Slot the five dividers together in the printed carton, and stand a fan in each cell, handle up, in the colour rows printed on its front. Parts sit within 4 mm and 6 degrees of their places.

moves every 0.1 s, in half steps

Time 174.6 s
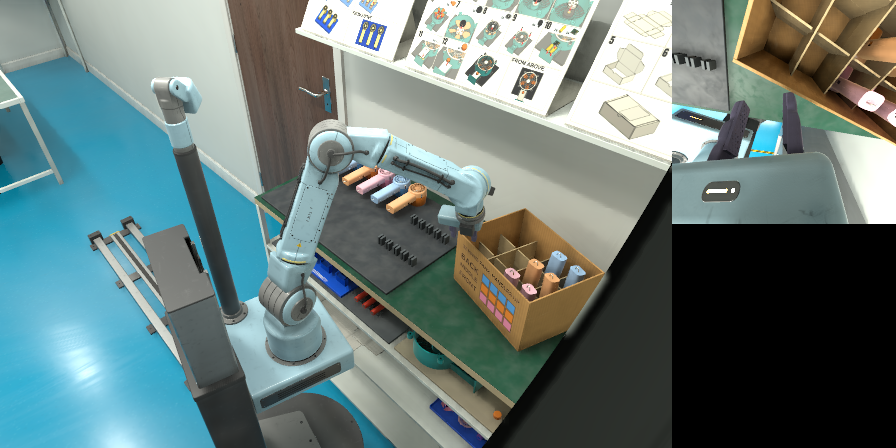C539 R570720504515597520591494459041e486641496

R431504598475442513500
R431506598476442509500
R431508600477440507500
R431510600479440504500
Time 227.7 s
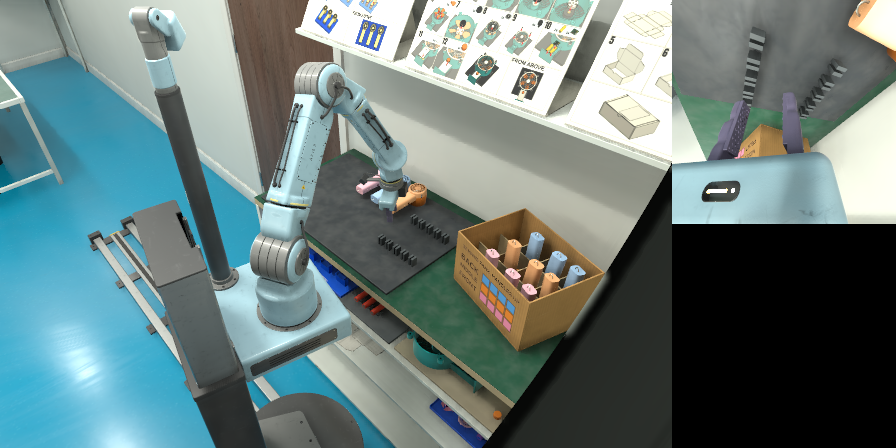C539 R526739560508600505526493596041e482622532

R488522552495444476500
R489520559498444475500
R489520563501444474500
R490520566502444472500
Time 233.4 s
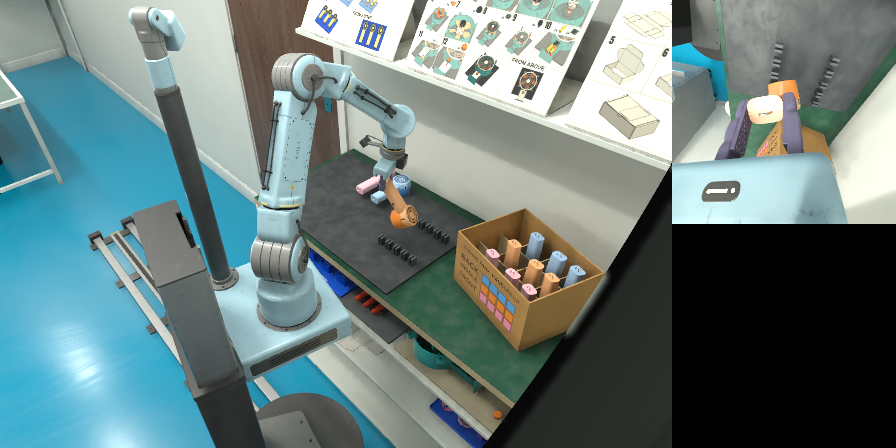C539 R522710557485598509551500586035e472612520

R516460485512560523500
R522460490516558518500
R529460489517560516500
R538462489518560515500
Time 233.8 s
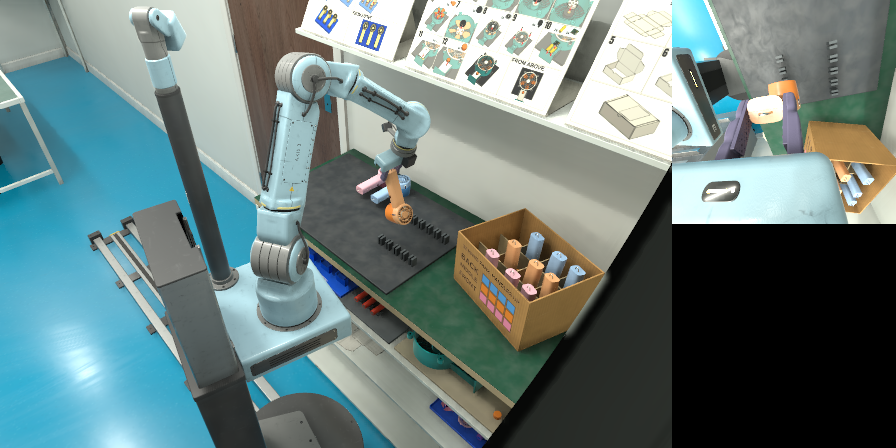C539 R527701554480594529584501555035e474609514

R544464489517560512500
R551466488518560508500
R561470486519560506500
R569474478520560505500
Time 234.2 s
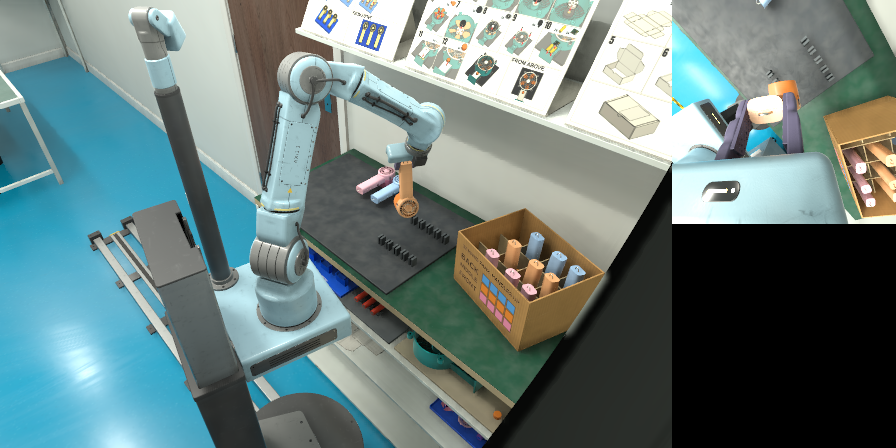C539 R538694552490588547598502517035e476608509

R579476472520562500500
R580478459519562497500
R580482449518560495500e507500494
R583484437519562493500e508500497
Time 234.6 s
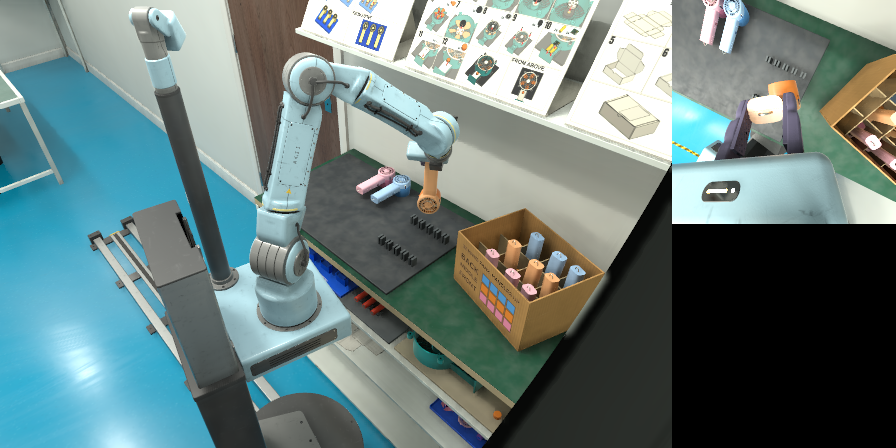C539 R558689542520579559594502465035e477607507

R584486430517562492500
R583488423515562491500
R580490420516560490500
R577490416514560489500
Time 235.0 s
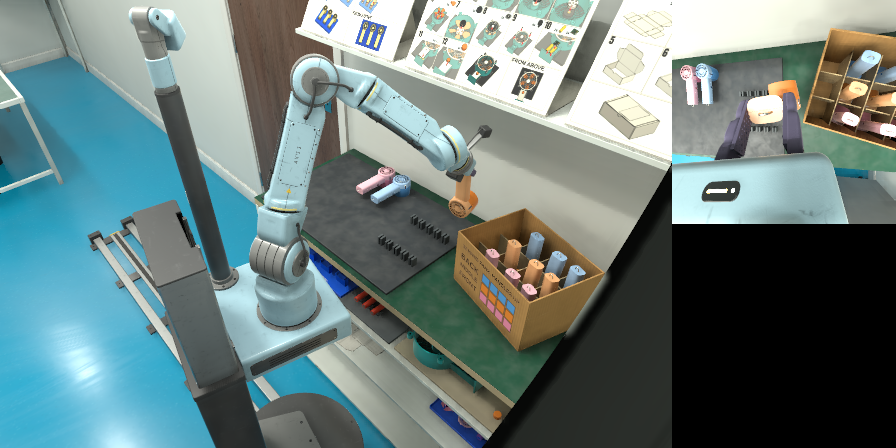C539 R576686525551569552568504427035e480608506

R578490415511558490500
R567492425510548492500
R551496440508536493500e521518521
R531498461502524495500
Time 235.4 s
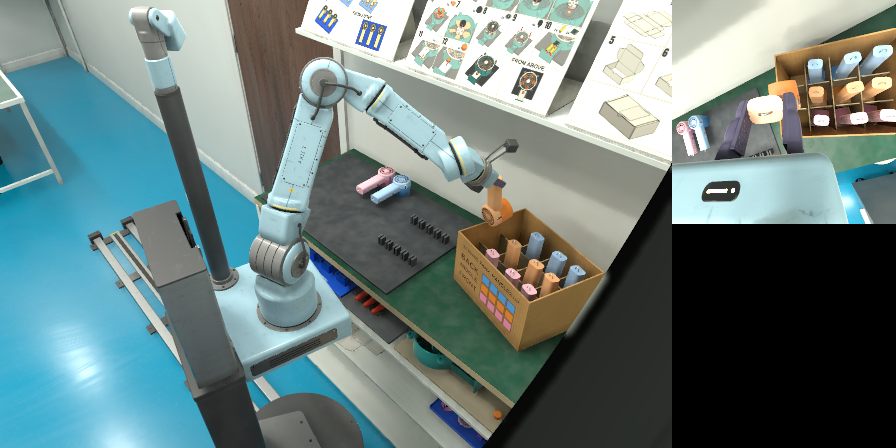C539 R589685509569562536541507409035e486611510

hold
hold
R500500500
hold
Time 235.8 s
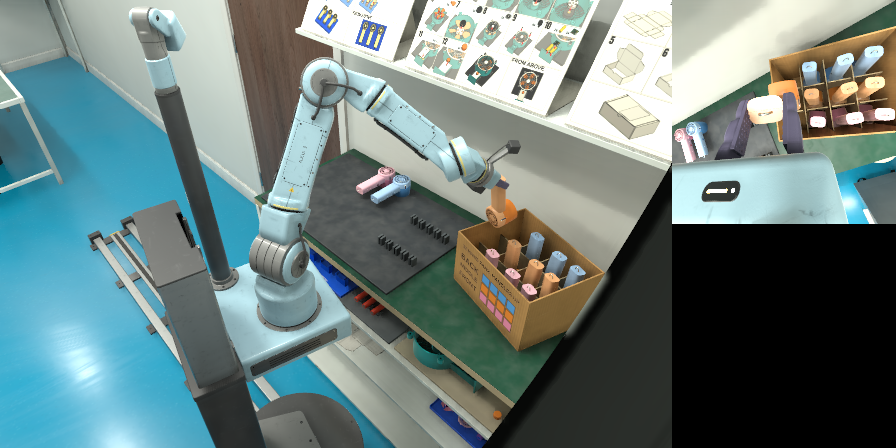C539 R590685509570562534539507408035e486612511

R502520501
R505552502498500504500
R508576506496500505500
R510584507495500506500
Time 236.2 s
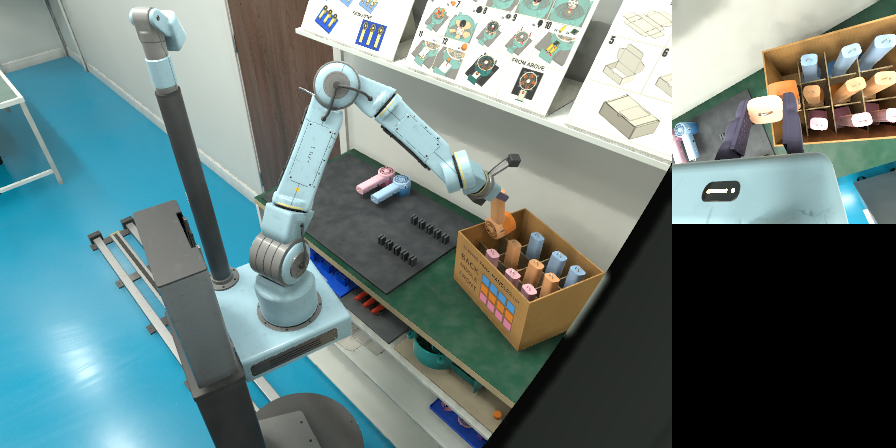C539 R591697510569565533539506408035e492616515

R514574508493498510500
R523554517487498518500
R522546519485500519500
R519546515487500518500
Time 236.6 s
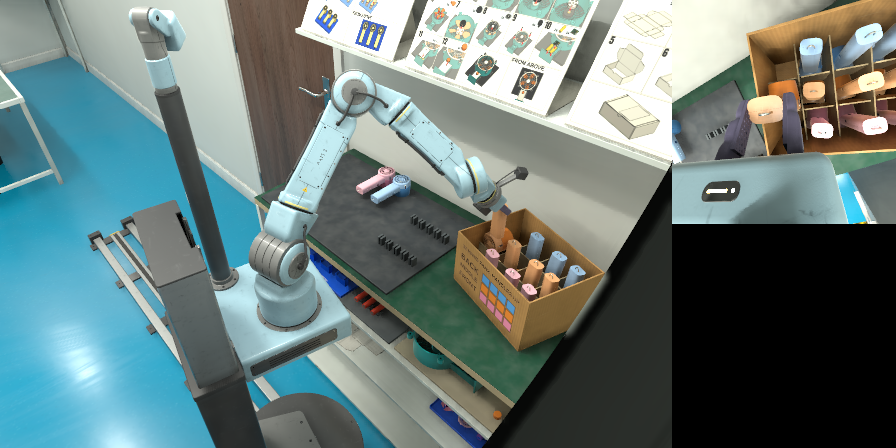C539 R596710513560576527539502408035e501625522

R515554511492498514500
R512560503496498509500
R505560502498498505500
R504556502501496503500
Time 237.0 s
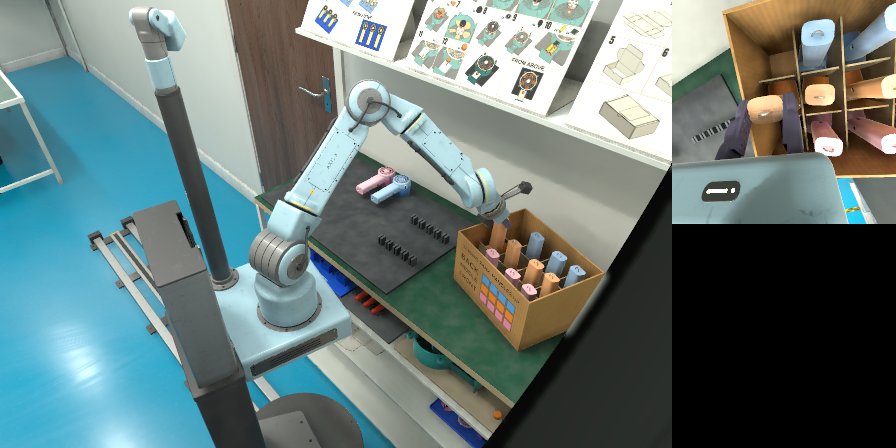C539 R598723514554580525540502408035e508633526

R502550501502494501500e528532511
R502546501502494501500
R501532503
R500512500
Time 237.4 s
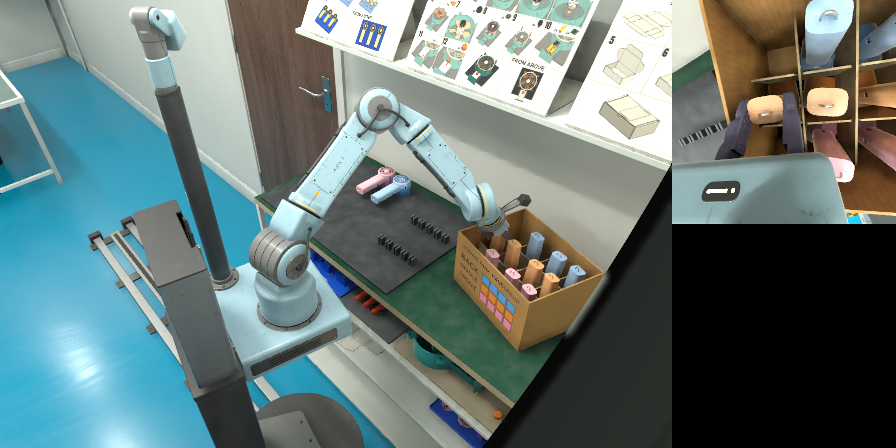C539 R598731514553580528543503410035e513639527

hold
hold
R497506503498500499500
R495512502
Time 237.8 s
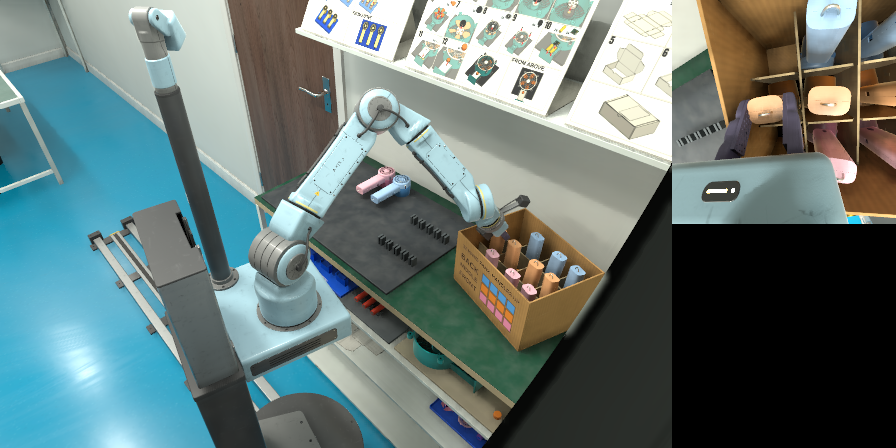C539 R598732515553580527543502410035e513640528

R495508502
R498502499500498500500
R500502500502492501500
R503502499502488501500
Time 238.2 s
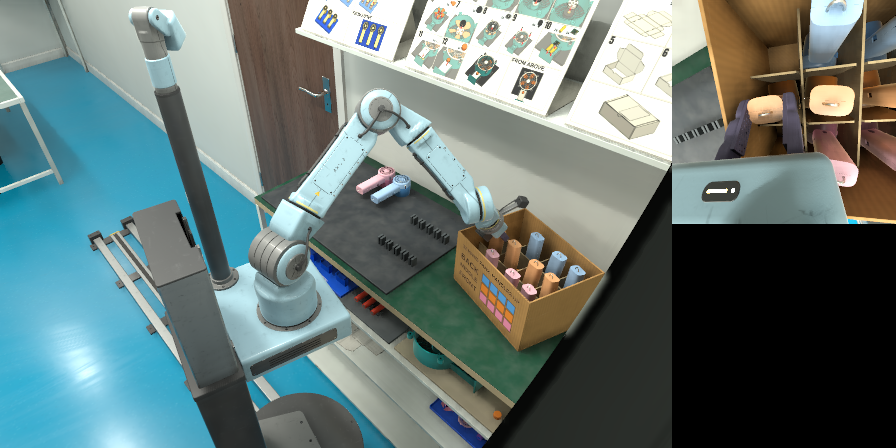C539 R598733514552580530547503412035e514640527

R503502499502490501500
hold
hold
hold
R502500501
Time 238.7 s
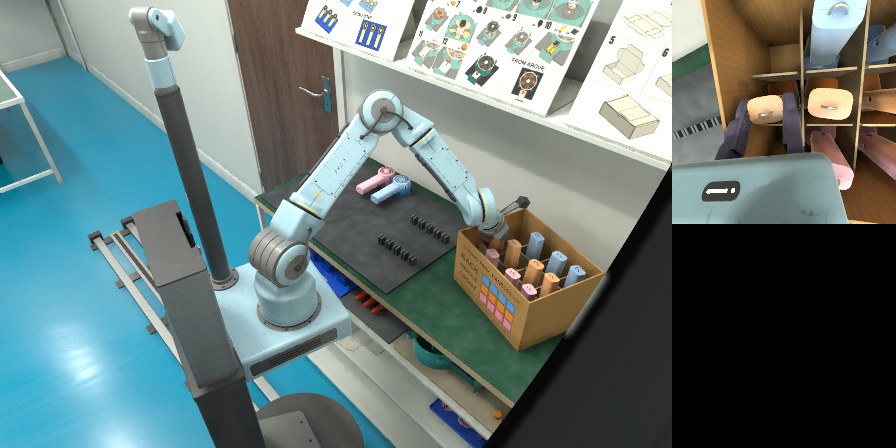C539 R598733514551580532549504413035e515640526

R502500501499496502500
hold
R501502498
hold
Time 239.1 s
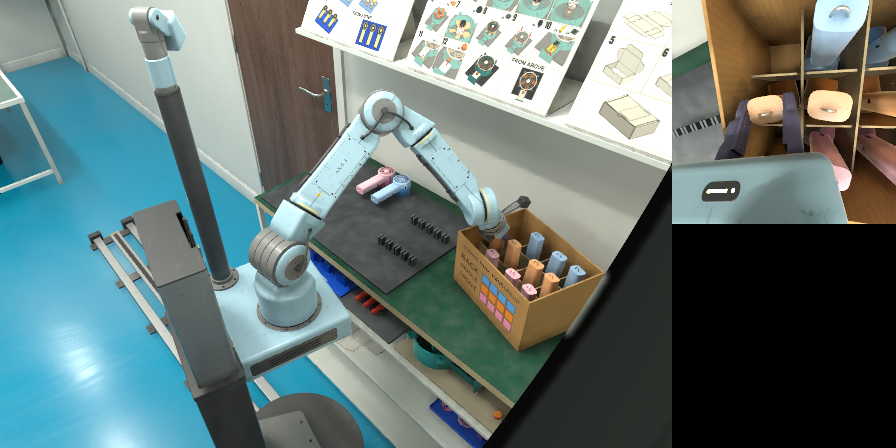C539 R598733514550580533551504414035e516640525

R500502500
hold
hold
R500502500500500500515
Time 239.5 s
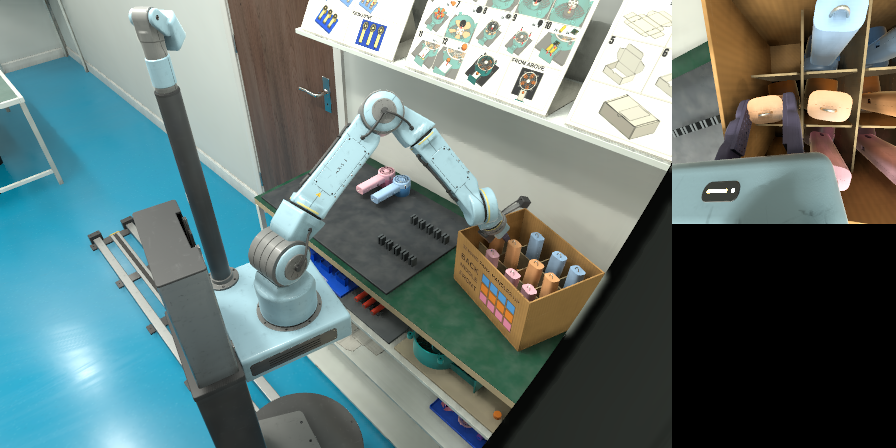C539 R598733514550580533551504414036e516640525

R501502498500500500504
R502500496
R501500498
hold
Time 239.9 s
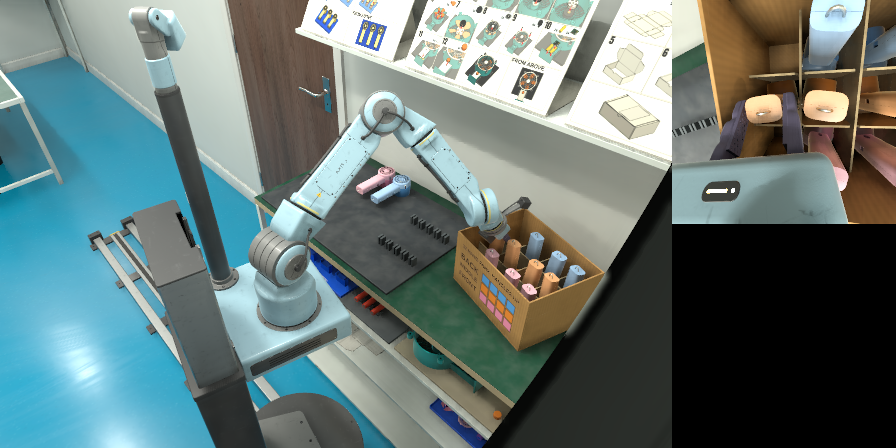C539 R598733514550580533551504414039e516640525

hold
hold
hold
R496486494500500500503
R491466491
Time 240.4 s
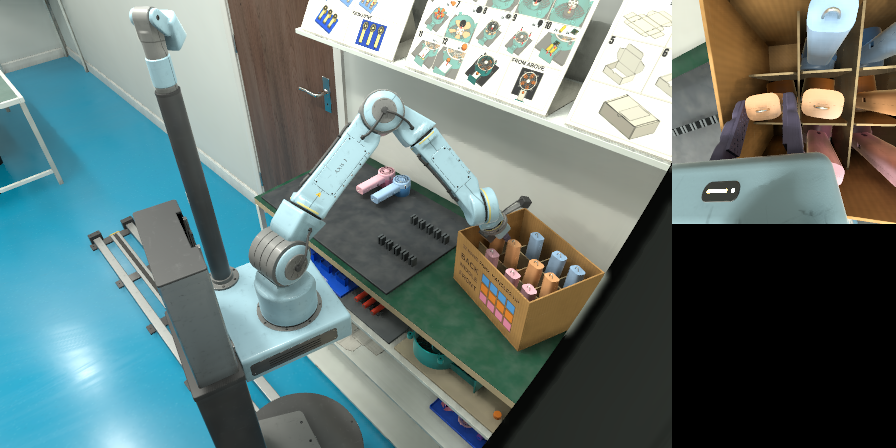C539 R598731513550580533551504414039e516639524

R483444499498496499500
R474434514498488499500
R448454547497468503500
R422484575494450504500
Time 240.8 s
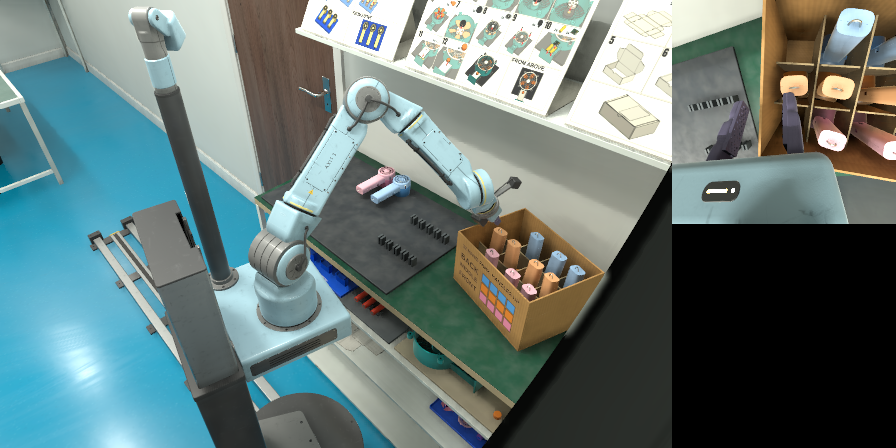C539 R591720517545581537561503421042e507629521

R412502592491442505500
R410508593491438505500
R409510589491438505500e468486512
R407510583489438504500e467490516
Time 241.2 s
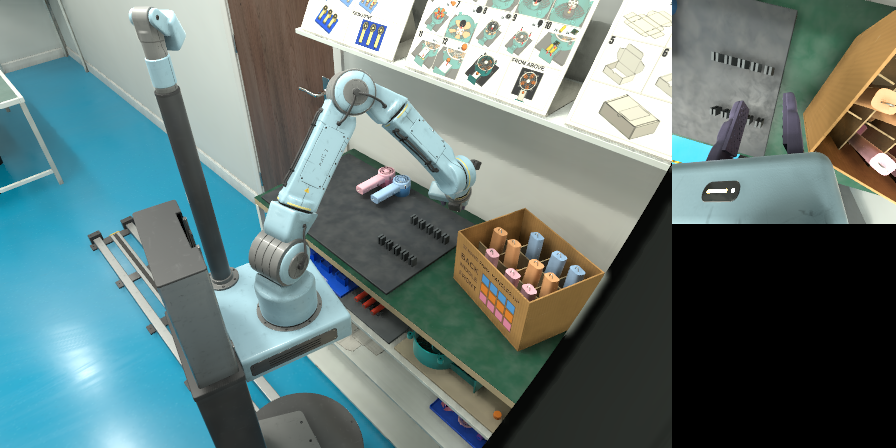C539 R569721539520585548592500460042e499624522

R406512576489438504500e469492515
R408514568488436503500
R415516558486438502500
R416518550485440500500
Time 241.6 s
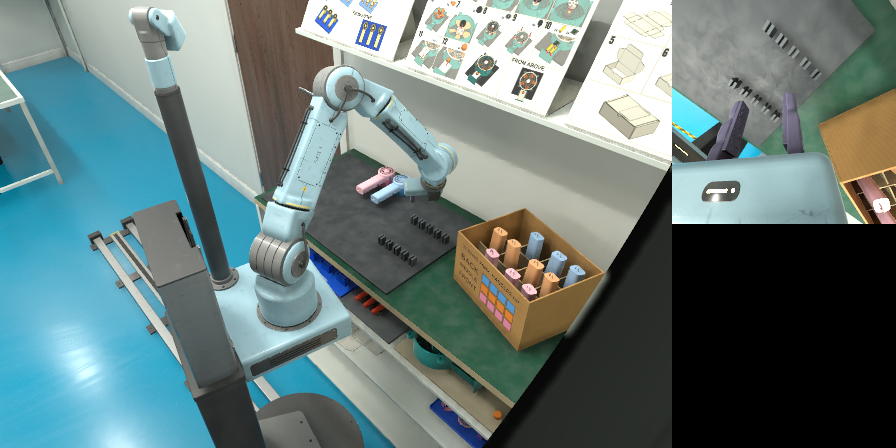C539 R549724553497590543600500507042e492622525

R418520540484440497500
R422522533482440496500
R433524527482440492500
R441526524483440490500
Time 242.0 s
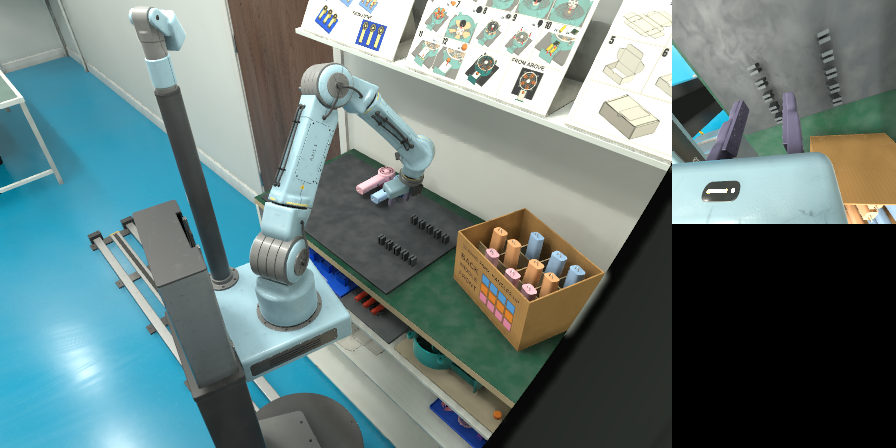C539 R533729560486596526586499551042e486622530

R448524523483442488500
R454524525485442484500
R462526527486444483500
R469528525485444480500
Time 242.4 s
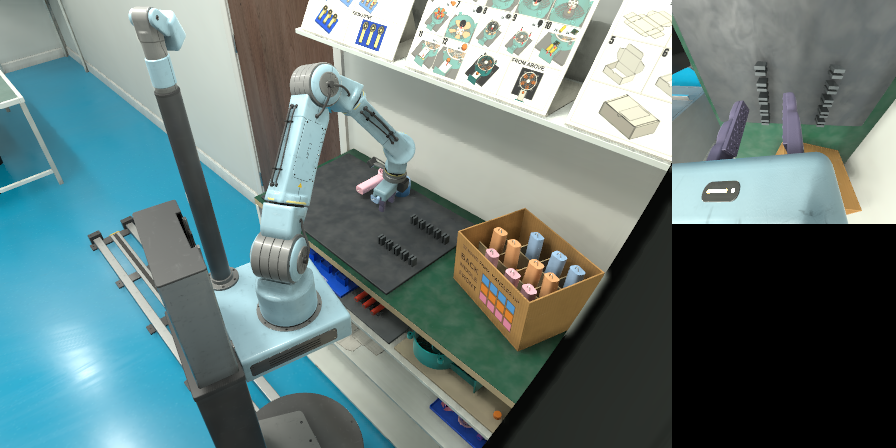C539 R524735565490599509555498583042e479624536

R473526532489442475500
R476522539494444475500
R478524549496444474500
R478524558497446472500
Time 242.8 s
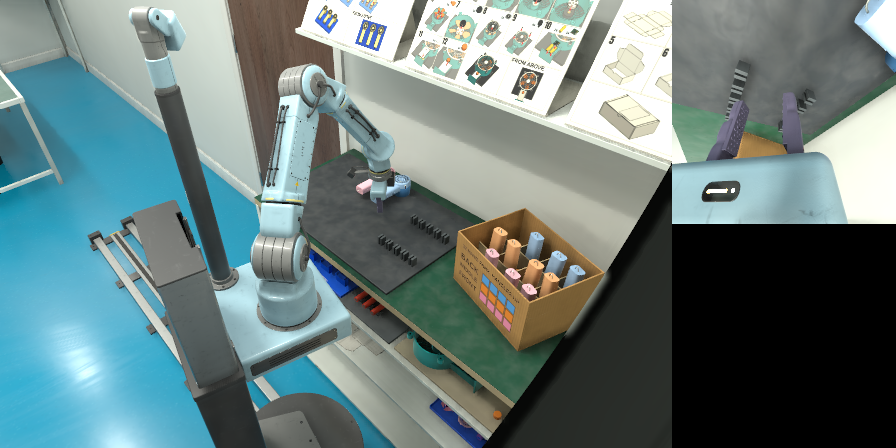C539 R518741575507600503514496599042e471627543

R477522564500446471500
R478520567502444470500
R478520569504446471500
R477520571506448472500
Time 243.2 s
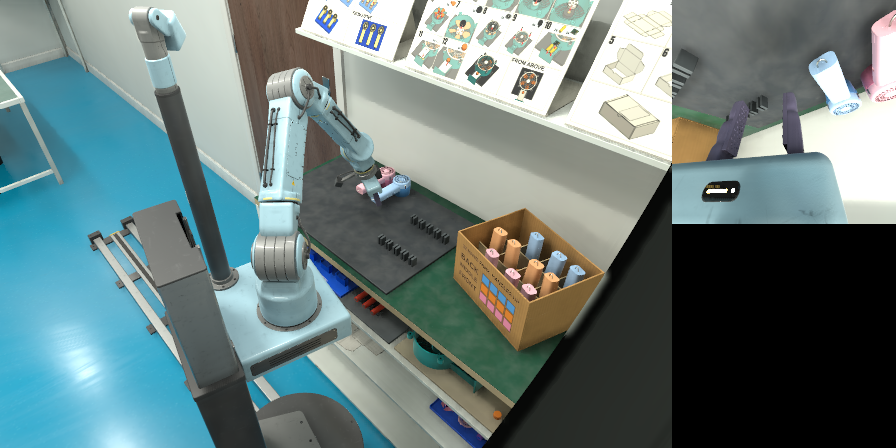C539 R513745590526596512471496595042e462632549

R479516570508448473500
R480516568507452475500
R484512554507462479500
R486510540505474485500
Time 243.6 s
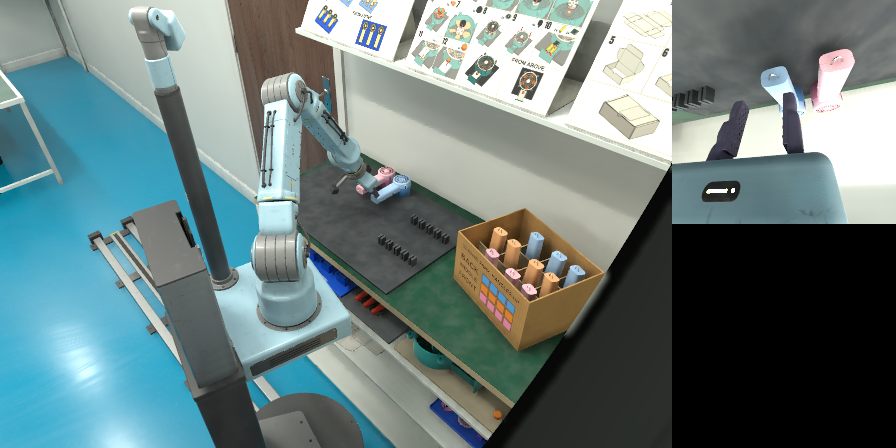C539 R509748603536589527440499580042e458637553

R495504522504486491500
hold
hold
hold
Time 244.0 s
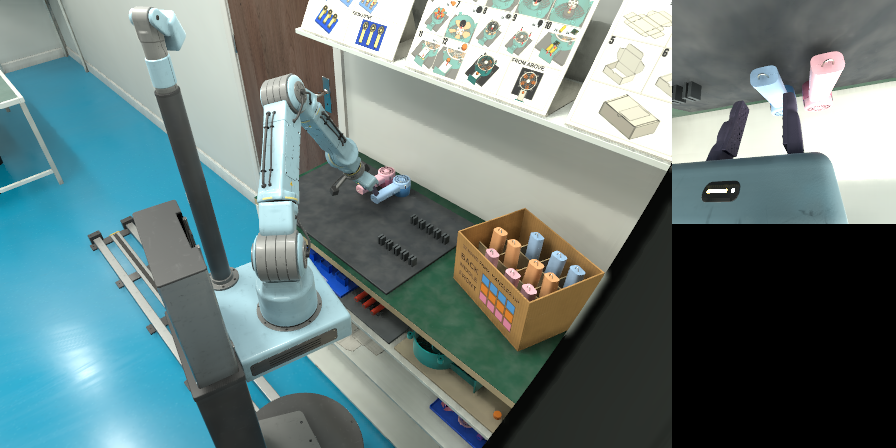C539 R509749605537588530437500578042e457638554

R504514502509500489510
R508526506519500478500
R507530508522500470500
R508528506525502469500e458552534
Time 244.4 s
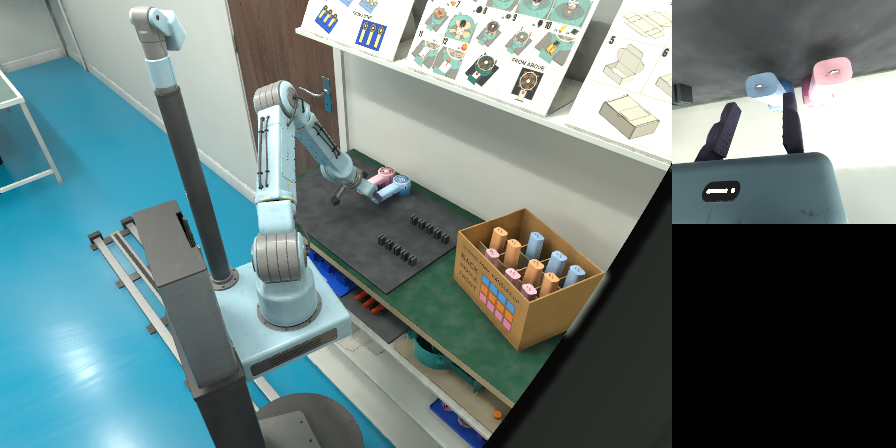C539 R510754607551576541437500578052e451644559

R509526504520502474500e472550529
R514524502515500481500e480548526
R516522503509500489500e494538519
R516518503504500495500
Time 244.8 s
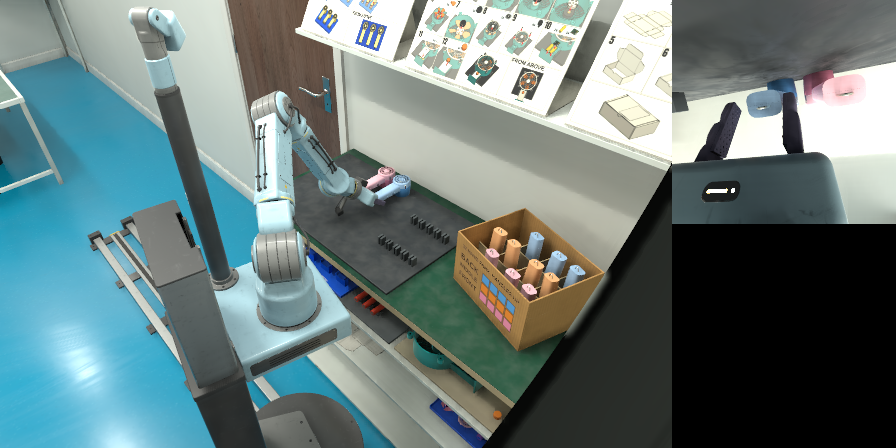C539 R513759607560565548438500578052e447654564

R512510503
hold
hold
hold
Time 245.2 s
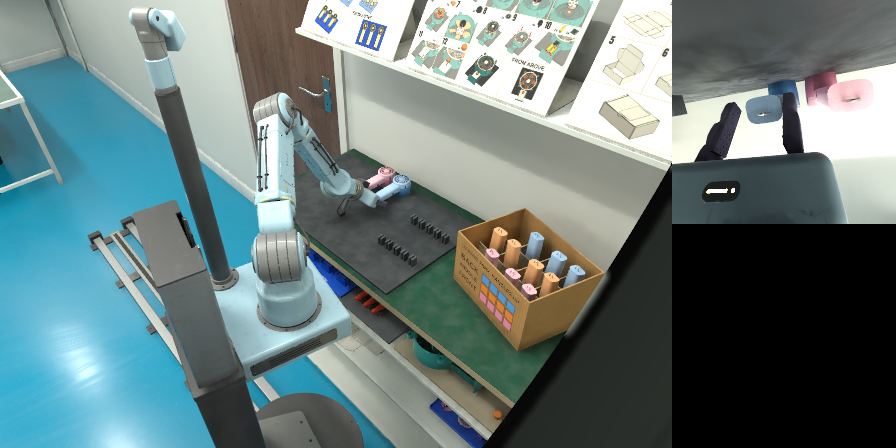C539 R514760608560564548437500578052e448655565

R500500500500500500460
R500500500500500500460
R500500500500500500460
R500500500500500500463
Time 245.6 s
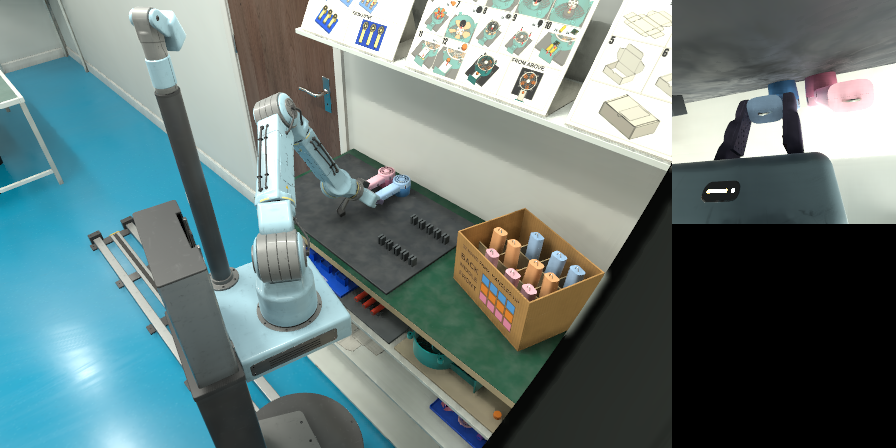C539 R514760608560564548438500578035e448655565

hold
hold
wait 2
R502466501494500508500
R504428502486500516500
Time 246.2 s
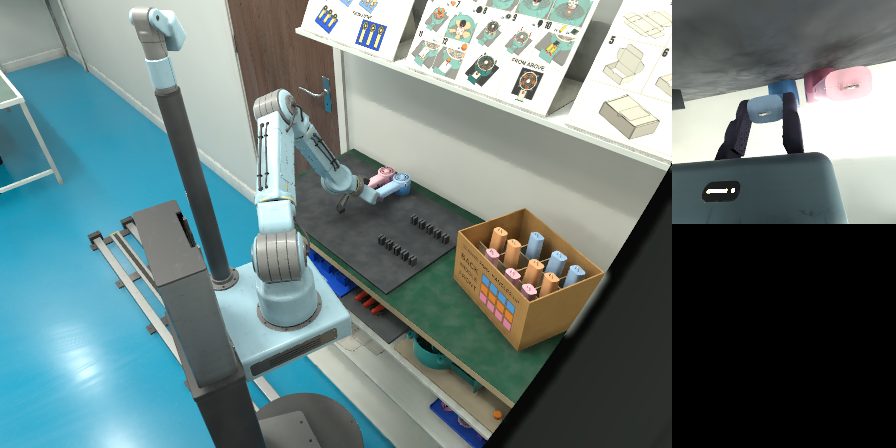C539 R514755608557568546438500578035e449652563

R505400498484502521500
R504392495482504525500
R504400476483516532500
R503418451483532538500
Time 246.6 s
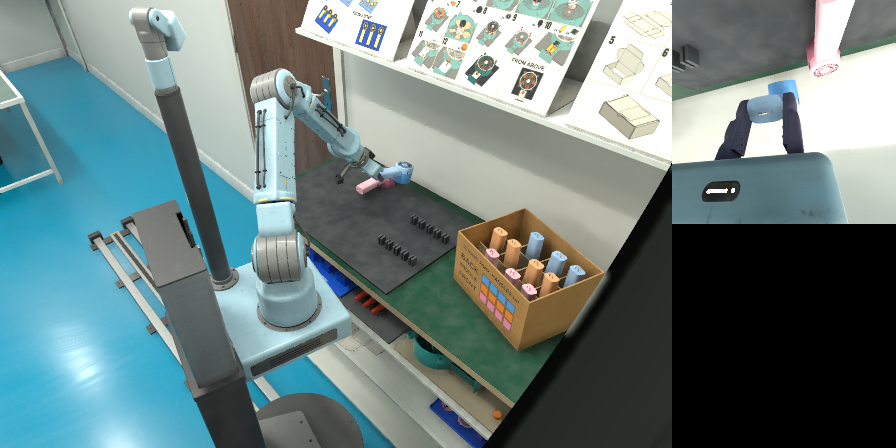C539 R515733604543584531445497584035e452633550

R502440437486542540500e513452456
R503458431489548539500e524462462
R507468426489550539500
R503472429492552538500
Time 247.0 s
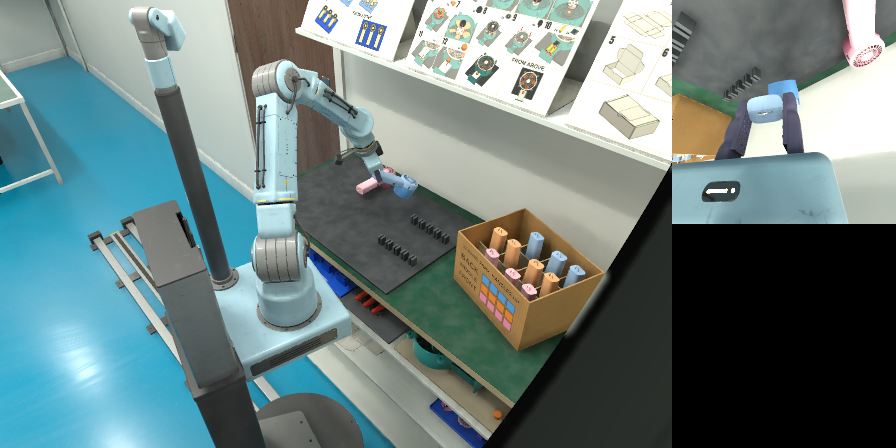C539 R516724589524597511480493598035e456624541

R504468432493554539500
R505466434496554538500
R511464441499554537500
R514464449500556535500
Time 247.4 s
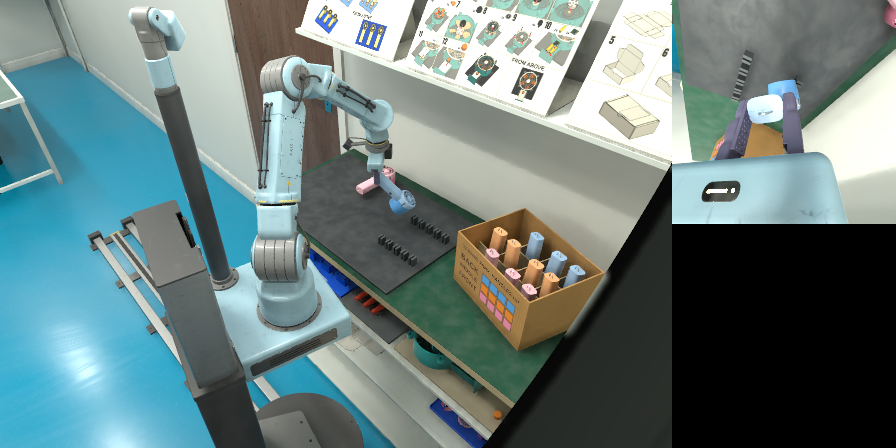C539 R517716575499600505523496597035e463619534

R519462458503558532500
R522462466507556529500
R528460473510558526500
R534458483512560521500
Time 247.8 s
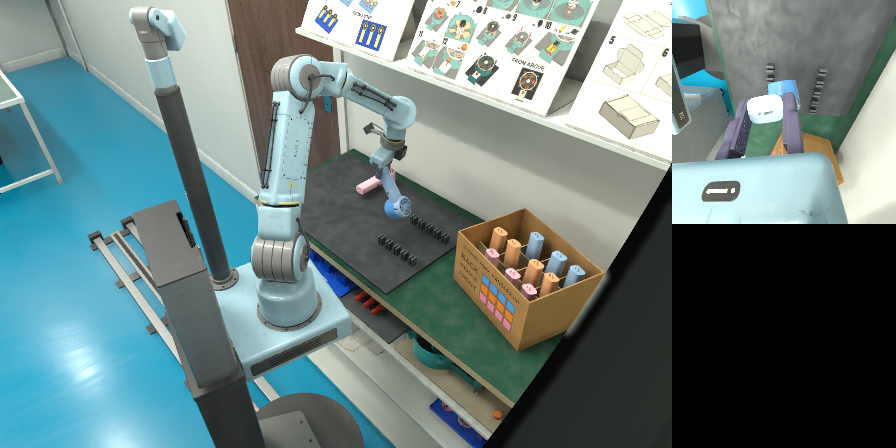C539 R522707568481597515563500578035e470616528

R540458485514560517500
R547460484515560516500e516494483
R557464482518560515500
R563466482519560511500
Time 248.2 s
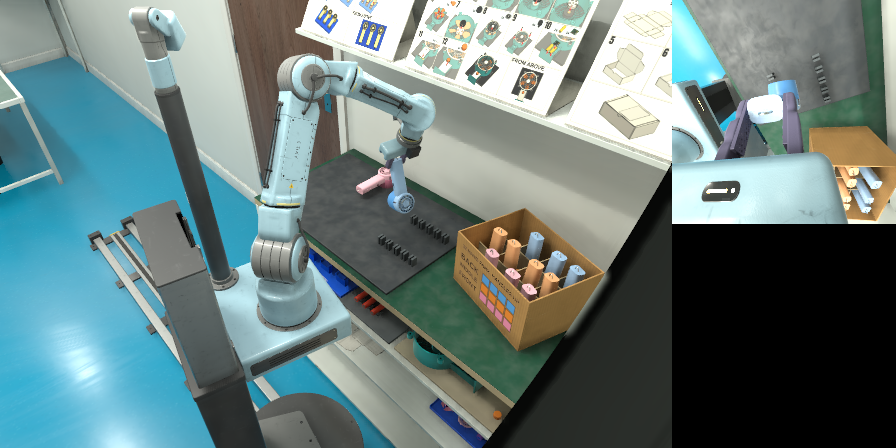C539 R534699565482592536591502541035e474614524

R575468479521562507500
R582470478520560505500
R589472472519560502500
R596474462520560500500
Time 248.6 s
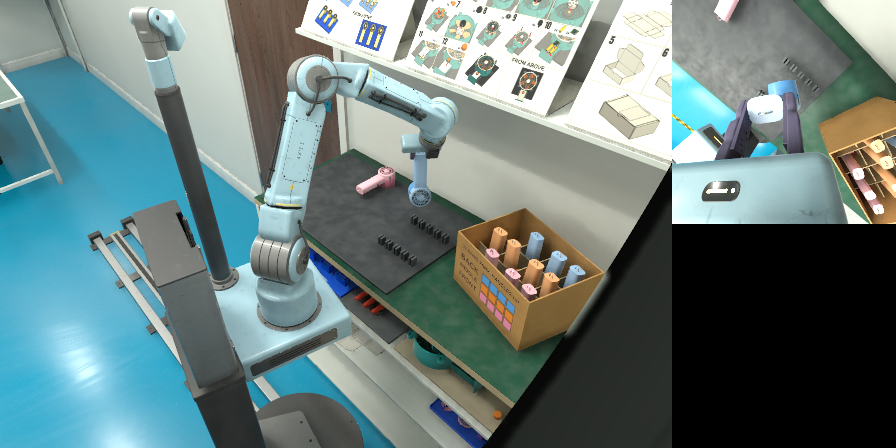C539 R552692559500584554600502496035e478614521

R597476450519560497500e522508501
R602480439518562495500
R605486429517562492500
R607488419516562490500
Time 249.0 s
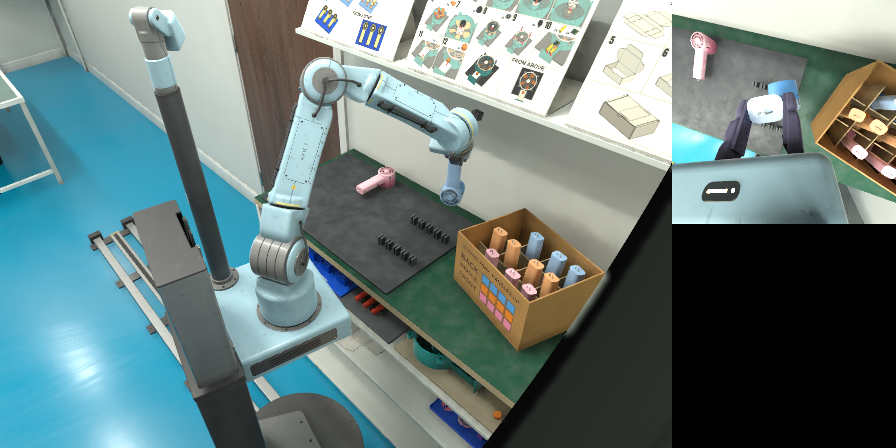C539 R575688545530576558587503451035e484616521

R605490414516562490500
R604492411516562490500e537528519
R597492412514560489500
R588492417511556490500
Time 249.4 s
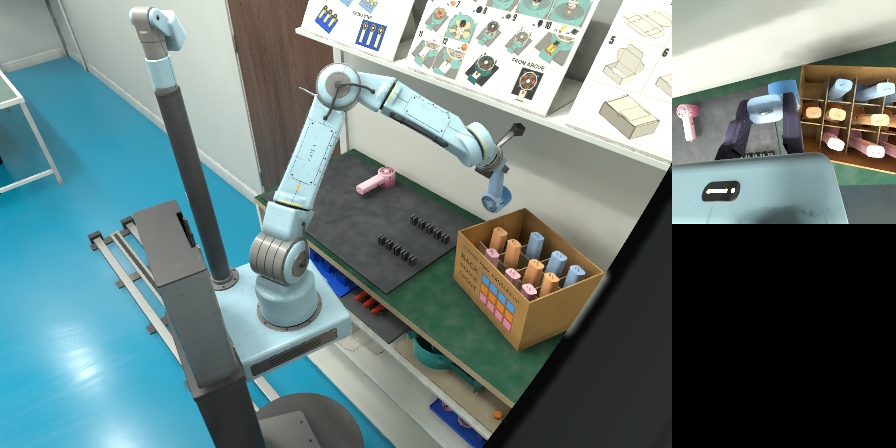C539 R597686526560566545557505418035e493622524

R571492431509544491500
R554496448505532494500
R531498470502518495500
R511500490
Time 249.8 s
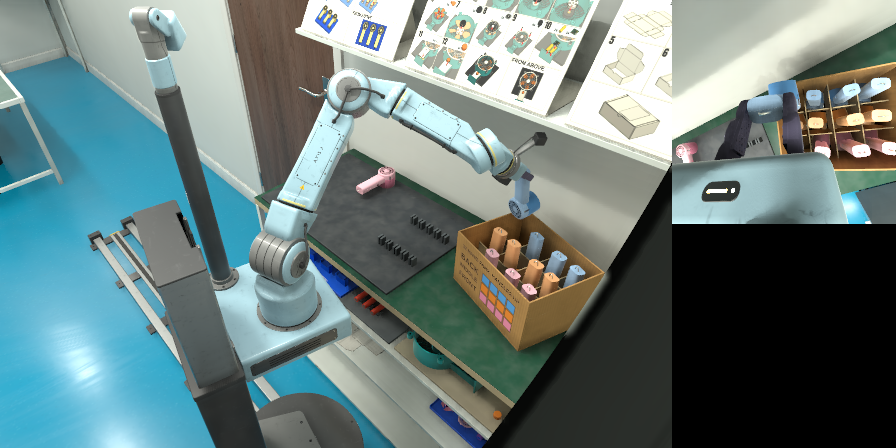C539 R607685516571562535539507408035e499626526

hold
hold
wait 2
R499500502
R499500502500502500500
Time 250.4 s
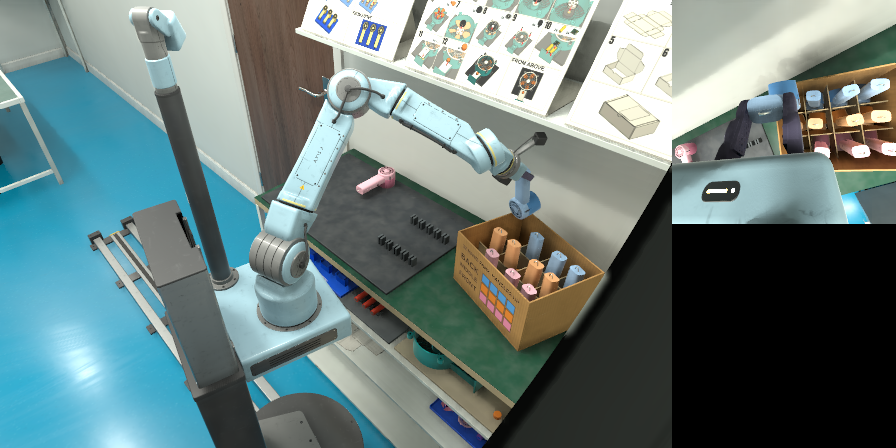C539 R607685516571562534539506408035e499627526

hold
hold
hold
R504534502498500504500
